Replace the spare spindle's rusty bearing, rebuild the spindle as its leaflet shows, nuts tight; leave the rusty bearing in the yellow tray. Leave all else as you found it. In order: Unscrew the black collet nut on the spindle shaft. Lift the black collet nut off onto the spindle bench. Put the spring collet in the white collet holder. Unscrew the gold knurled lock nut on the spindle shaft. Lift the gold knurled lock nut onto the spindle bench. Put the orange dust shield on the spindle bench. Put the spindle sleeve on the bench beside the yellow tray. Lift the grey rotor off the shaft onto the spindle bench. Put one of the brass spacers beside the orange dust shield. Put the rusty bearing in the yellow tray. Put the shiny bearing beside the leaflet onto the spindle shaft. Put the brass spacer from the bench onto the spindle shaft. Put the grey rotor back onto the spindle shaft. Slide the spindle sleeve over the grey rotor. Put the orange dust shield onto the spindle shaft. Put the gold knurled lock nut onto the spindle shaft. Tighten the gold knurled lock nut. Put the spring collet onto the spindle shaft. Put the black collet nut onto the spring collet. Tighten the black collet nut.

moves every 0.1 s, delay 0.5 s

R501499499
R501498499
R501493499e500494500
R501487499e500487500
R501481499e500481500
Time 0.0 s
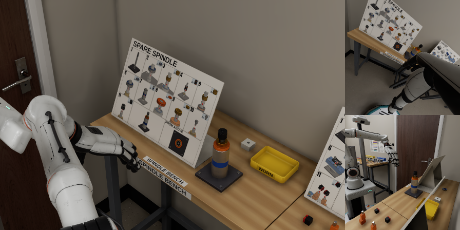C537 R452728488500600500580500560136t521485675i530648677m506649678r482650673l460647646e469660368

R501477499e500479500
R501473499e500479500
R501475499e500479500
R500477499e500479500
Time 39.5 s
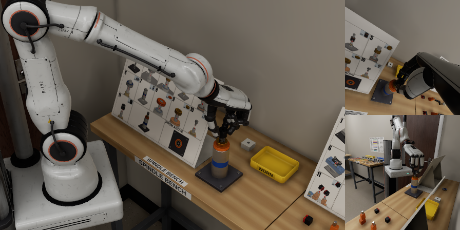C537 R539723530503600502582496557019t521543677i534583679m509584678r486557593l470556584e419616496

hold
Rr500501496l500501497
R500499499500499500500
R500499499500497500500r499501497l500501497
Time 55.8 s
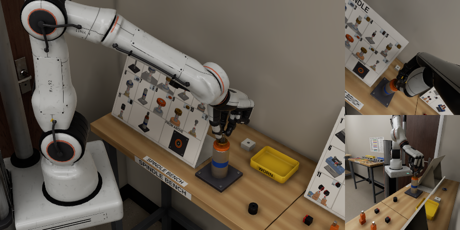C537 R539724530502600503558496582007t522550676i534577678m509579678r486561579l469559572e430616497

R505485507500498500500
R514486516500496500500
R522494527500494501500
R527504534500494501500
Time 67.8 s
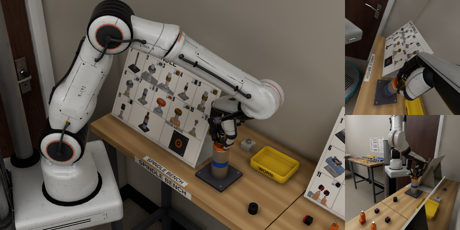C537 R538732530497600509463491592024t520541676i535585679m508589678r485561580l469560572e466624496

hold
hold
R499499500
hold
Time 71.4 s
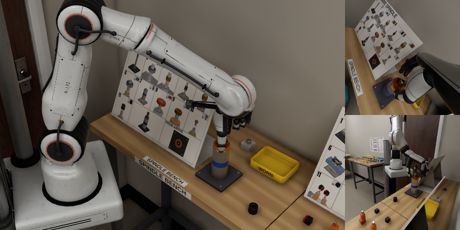C537 R539732532500600504524496597064t521524676i534609678m509609678r486557594l470556584e446618496

R503504502488513507500
R503504501488513507500
R503505500489513508500
R503504500490511509500
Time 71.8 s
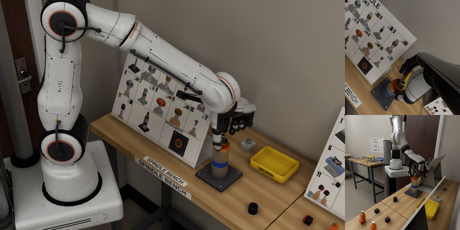C537 R540732532499600500549500587064t521523676i534609678m509609678r486557594l470556584e440617497

R502505500490510509500
R501505500490507509500
R501505500490502510500
R501504500493500508500
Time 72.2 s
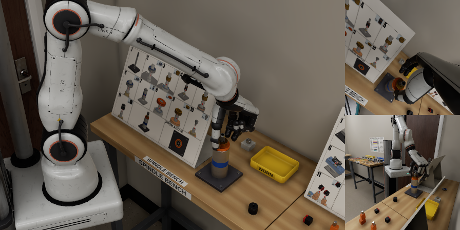C537 R541734532486598485564521574064t521523676i534609678m509609678r486557594l470556584e443617499

hold
hold
hold
hold
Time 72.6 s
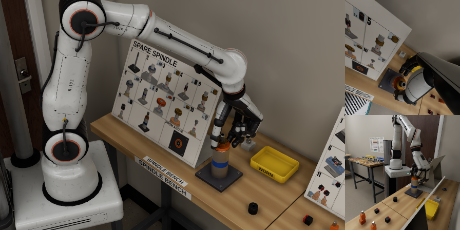C537 R541736532470591473569541560064t521523676i534609678m509609678r486557594l470556584e453619503

R505500498500499500500
R511500498
R514500500
R513499502
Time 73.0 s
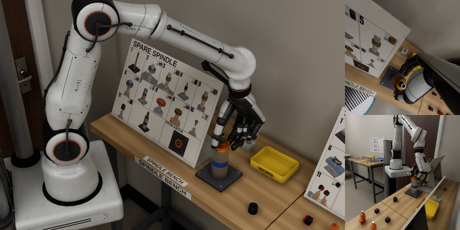C537 R541737532465588469566547558064t521523676i534609678m509609678r486557594l470556584e455620504

R511499503t500504500
R509498504t501508500
R508498505t502510500
R507499506t503511500
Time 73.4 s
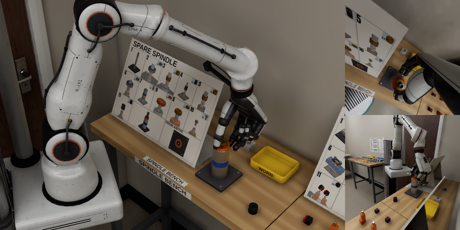C537 R544737531465588469566547559067t521521677i534609678m509609678r486557594l470556584e459621504

R506499508t505512499
R504500510t506511499
R502500510t508510499
R500500510t509507500
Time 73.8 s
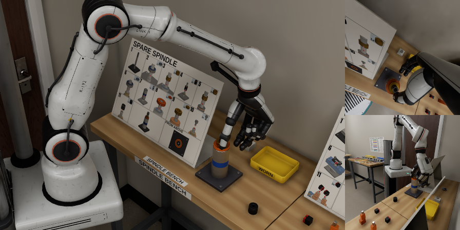C537 R548737532465588469565547559071t518517677i534609678m509609678r486557594l470556584e462623505

R497499510t509503500
R494499510t508499501
R492500509500501500500t508497501
R491500507t507494501
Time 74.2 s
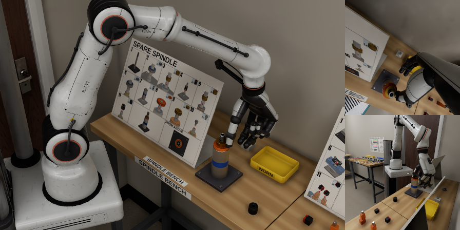C537 R552737535465588468565547560062t517526676i534609678m509609678r486557594l470556584e465624507

R490500505t505492501
R489500504t503491501
R488500502t501489501
R488501499t501487501
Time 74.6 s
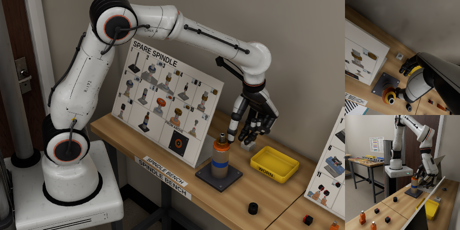C537 R551737539465588468565547560055t521533676i534609678m509609678r486557594l470556584e465624508

R488501496t499486501
R489500494t495486501
R491499493t493489501
R493499491t492490500
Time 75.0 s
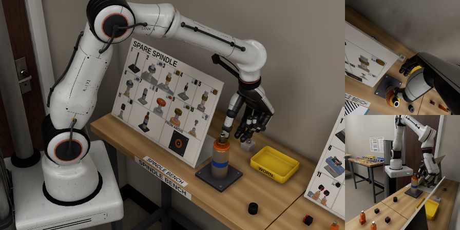C537 R548737542465588468565547559056t525532676i534609678m509609678r486557594l470556584e462623508

R495499490t491493500
R496499489t490496499
R498499488t490499499
R501499489t491502499
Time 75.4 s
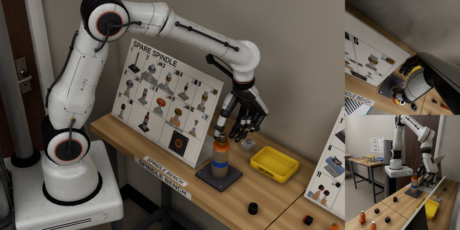C537 R544737542465588468566547559063t529524677i534609678m509609678r486557594l470556584e460622507

R503499490t492505499
R504499490t494508500
R506499491t495509500
R508499493t497510500
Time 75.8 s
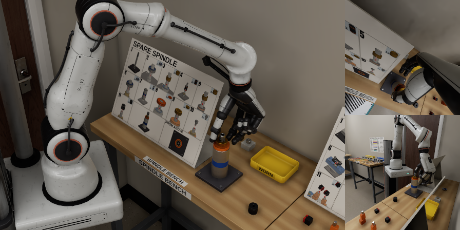C537 R542737538465588469566547559073t524515677i534609678m509609678r486557594l470556584e457621505

R509499496t499511499
R509500498t500511499
R509500500t502512499
R509499501t504511499
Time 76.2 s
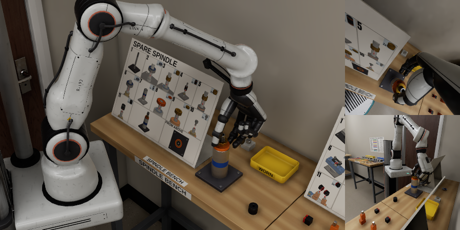C537 R543737534465588469566547559072t518515677i534609678m509609678r486557594l470556584e458621505

R508499504t506511500
R507499506t507509500
R505499508t507508500
R503500508t508505500
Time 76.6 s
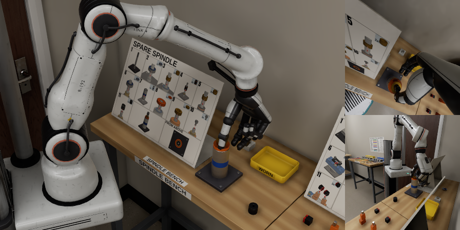C537 R546737532465588469566547559069t515519676i534609678m509609678r486557594l470556584e460622505

R501500509t508503500
R499499510t508500500
R497499510t508499500
R495500510t509497501
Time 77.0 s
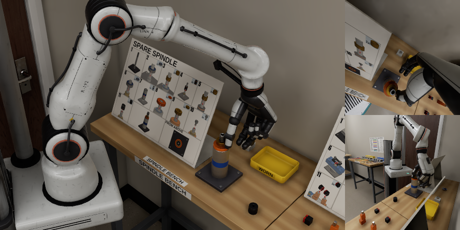C537 R550737534465588468565547559061t517527676i534609678m509609678r486557594l470556584e464624506

R492500509t509494501
R490500508t509492501
R489501505t506490501
R489500503t502490501
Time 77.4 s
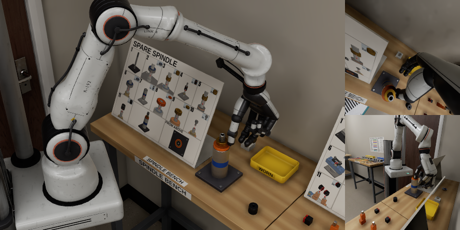C537 R552737537465588468565547560057t518531676i534609678m509609678r486557594l470556584e465624507

R488500501t501488501
R487500499t500486501
R488500496t497485501
R490500494t494487501
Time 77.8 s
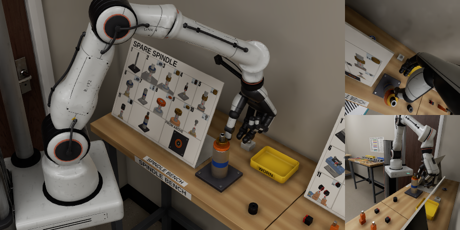C537 R550737541465588468565547559057t526531676i534609678m509609678r486557594l470556584e464624508

R492499493t492490501
R493500491t491492500
R494499490t491495500
R496499489t490498499
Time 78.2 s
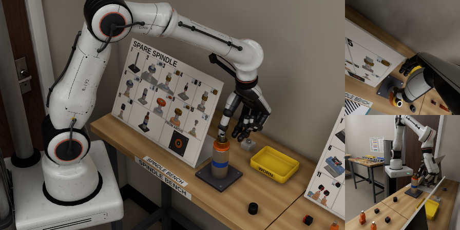C537 R546737542465588468566547559060t529528676i534609678m509609678r486557594l470556584e461623508

R499499488t490501499
R501499488t491503499
R503499489t492506499
R504499491t494508500
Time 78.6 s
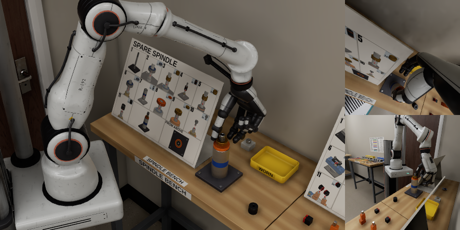C537 R543737541465588469566547559070t527518677i534609678m509609678r486557594l470556584e458622507

Rt495509500
R502499498t497511500
Rt499512499
Rt500513499
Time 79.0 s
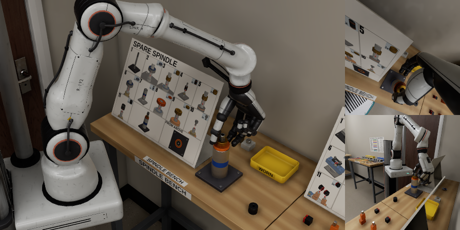C537 R542737536465588469566547559073t521514677i534609678m509609678r486557594l470556584e457621505

Rt501513499
R503500499t501514499
R506500498t502515498
R508499497t502516498
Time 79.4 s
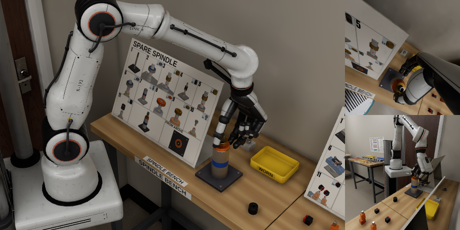C537 R543737534465588469566547559071t517516677i534609678m509609678r486557594l470556584e457621505

R510499497t502517498
R511499499t502518498
R511500502t503518498
R509500505t505516499
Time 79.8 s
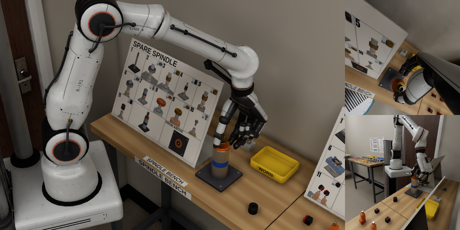C537 R543737533465588469566547559070t519517677i534609678m509609678r486557594l470556584e458621505

R507500507t507512499
R505499508t508507500
R504499508t508503500
R502499509t508501501
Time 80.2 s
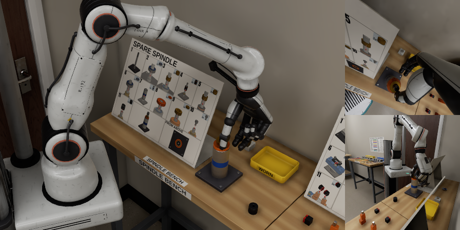C537 R548737532465588469565547559062t516525676i534609678m509609678r486557594l470556584e461622505

R500500509t508498501
R498500509t507496501
R496500510t507495501
R494500510t508493501
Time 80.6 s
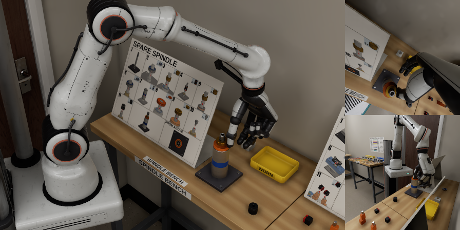C537 R551737535465588468565547559055t519533675i534609678m509609678r486557594l470556584e464624506

R492500508t507491501
R490500506t506490501
R489500505t503489501
R488500503t502488501
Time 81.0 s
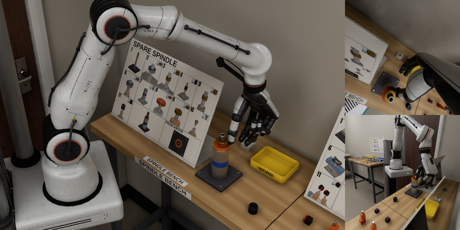C537 R552737538465588468565547560055t520532676i534609678m509609678r486557594l470556584e465624507

R488500500t501486501
R487500497t499485501
R489500495t496485500
R490499494t493488500
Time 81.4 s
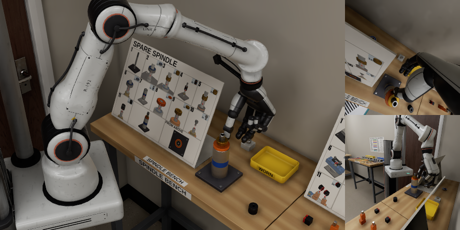C537 R550737541465588468565547559057t525531676i534609678m509609678r486557594l470556584e464624508

R492499492t491490500
R493499490t491493500
R495499489t491496500
R497498489t490500499
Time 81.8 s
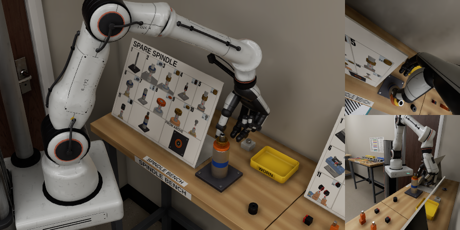C537 R545737542465588468566547559064t529524677i534609678m509609678r486557594l470556584e461623508

R500499489t491502499
R502499489t492505499
R504499490t493507499
R505499491t494509500
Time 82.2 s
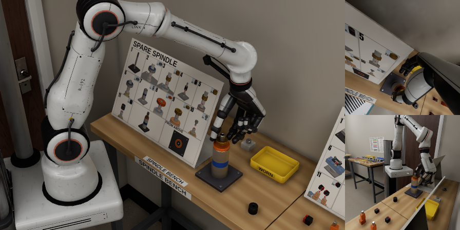C537 R542737539465588469566547559073t525515677i534609678m509609678r486557594l470556584e457621506

R507499492t496511500
R508499494t498512500
R509499496t500512499
R509499499t502512499
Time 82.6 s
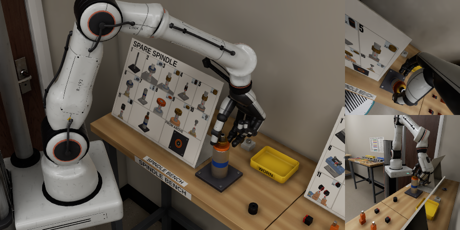C537 R542737535465588469566547559074t519514676i534609678m509609678r486557594l470556584e457621505

R509499501t503512499
R509499503t505511499
R508500505t506511500
R507499507t507509500
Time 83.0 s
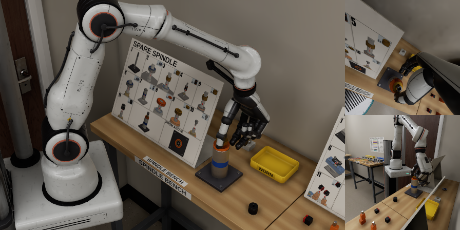C537 R545737532465588469566547559069t516518677i534609678m509609678r486557594l470556584e459622505

R504499508t508507500
R502499509t508503500
R500499509t508501500
R498500509t507498500
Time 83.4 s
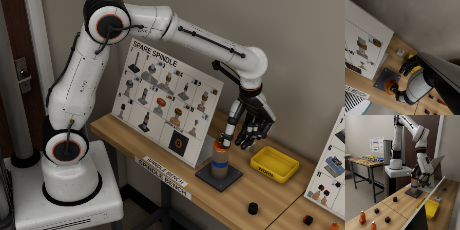C537 R549737533465588469565547559064t515524676i534609678m509609678r486557594l470556584e462623505

R496499510t508497501
R494499510t509495501
R492500509t509493501
R490500507t508490501
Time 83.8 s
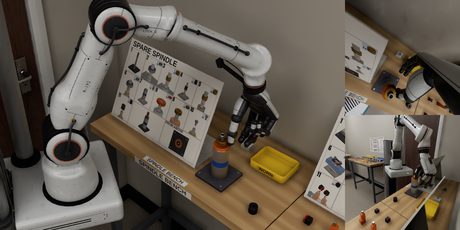C537 R552737536465588468565547559057t518531676i534609678m509609678r486557594l470556584e465624507

R489500505t504489501
R488500503t502489501
R488500500t501487501
R487500497t499486501
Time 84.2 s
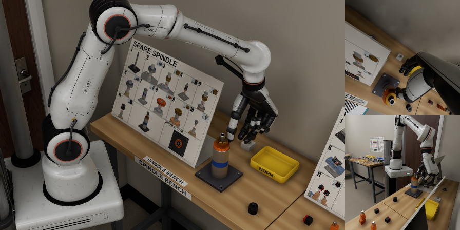C537 R551736540465588468565547560056t524532676i534609678m509609678r486557594l470556584e464624508

R489500495t496486501
R491499494t493489501
R492499492t492491500
R493499490t490493500
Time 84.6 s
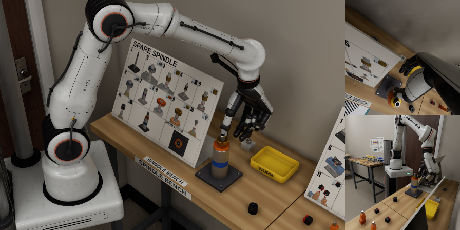C537 R547737542465588468565547559059t529529676i534609678m509609678r486557594l470556584e462623508

R495499490t491499499
R498499490t491503500
R500499490t494507499
R502498491t495509500
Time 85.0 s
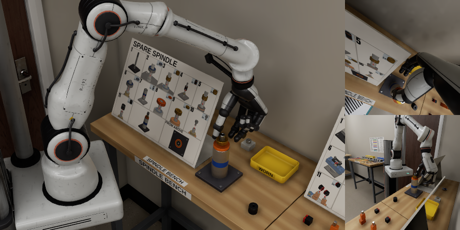C537 R544737541465588469566547559070t528518677i534609678m509609678r486557594l470556584e459622507

R503498491t497511499
R504499493t498512499
R503499496t500513499
Rt502513499
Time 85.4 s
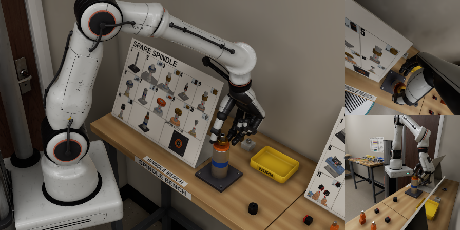C537 R542737537465588469566547559075t520513677i534609678m509609678r486557594l470556584e457621505

Rt504513500
Rt505513500
Rt505514500
R503499501t506515499
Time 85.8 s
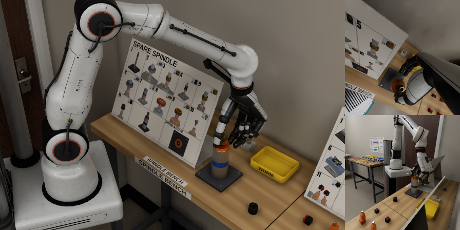C537 R543737534465588469566547559071t516517676i534609678m509609678r486557594l470556584e457621505

R506499499t506515499
R509499498t506516498
R510499499t506516498
R509499502t507516498
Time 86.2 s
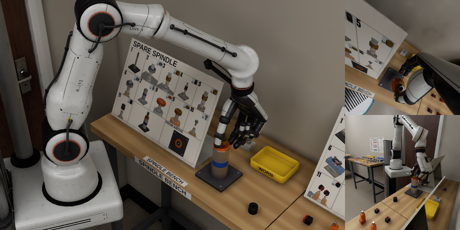C537 R543737533465588469566547559069t517519677i534609678m509609678r486557594l470556584e457621504

R508499505t508514499
R506500507t509511499
R505500507t510505500
R503500507t510501501
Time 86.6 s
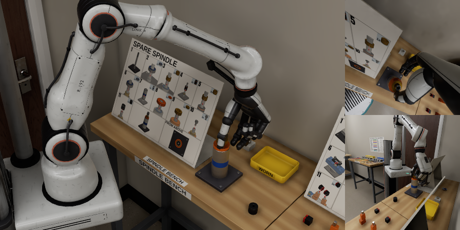C537 R546737532465588469565547560066t518521676i534609678m509609678r486557594l470556584e459621504

R502501508t509497501
R500500509t506493501
R498500509t506491501
R496500509t505489502
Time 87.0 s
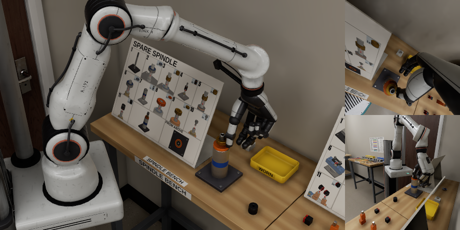C537 R550736533465588468565547560054t519534675i534609678m509609678r486557594l470556584e462623505

R495500508t502486502
R494500507t499485501
R492499505t497485501
R491499504t496485501
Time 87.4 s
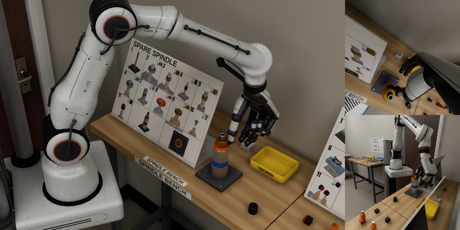C537 R552736537465588468565547559052t525535675i534609678m509609678r486557594l470556584e465624507

R490499503t495485501
R488500501t496484501
R487500498t496482501
R488500494t493482500
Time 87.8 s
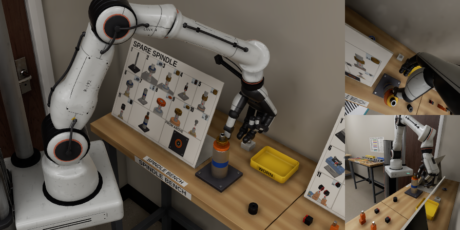C537 R550737541465588468566547559058t527530676i534609678m509609678r486557594l470556584e464624508

R491499493t490488499
R493499493t489494499
R494499492t489498499
R496498490t490503500
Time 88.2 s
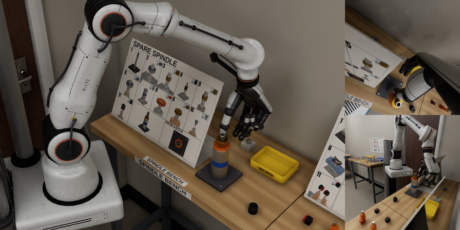C537 R547736543465588468566547559061t528527677i534609678m509609678r486557594l470556584e462623508

R497498490t492507500
R497498489t494509500
R496498489t496511499
R497498487t498512499
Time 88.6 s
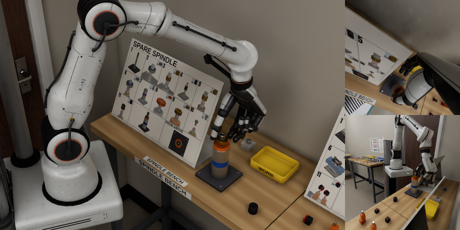C537 R542737540465588469566547558077t522510677i534609678m509609678r486557594l470556584e458621506

R498499485t501511499
R499499489t502508500
Rt503503500
Rt504499501
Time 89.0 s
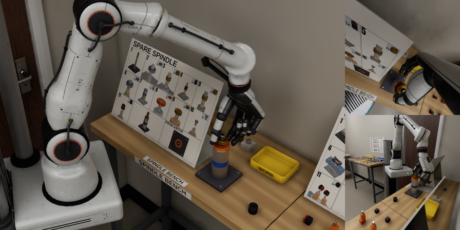C537 R541737536465588469566547559072t516515677i534609678m509609678r486557594l470556584e456620505

Rt504497501
R499499499t502501500i500498500m500499500
R497496497504501495500t501505500i500494500m500495500
R495493495509503489500
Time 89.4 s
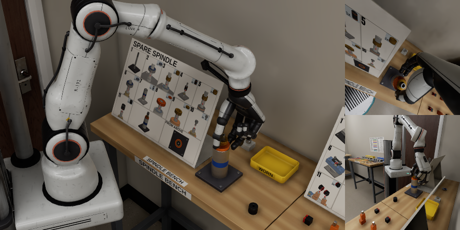C537 R541736532465588469566547559062t517526676i534609678m509609678r486557594l470556584e455620504

R494490494511503486500t500504500i500494500m500495500
R494491495512503485500t500504500m500495500
R494492496512503485500m500498500r500500499
R493492495512503485500t500499500r499500500
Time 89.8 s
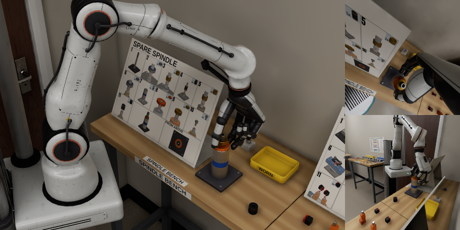C537 R541736532467590471567544560059t521526677i534607678m509608678r486557594l470556584e453619503

R494493496510505486500t500502500i499498500m500499500
R495496496508506489500t500501500i499500500
R497498497505504493500
R499499498502502497500i500501500r501500500
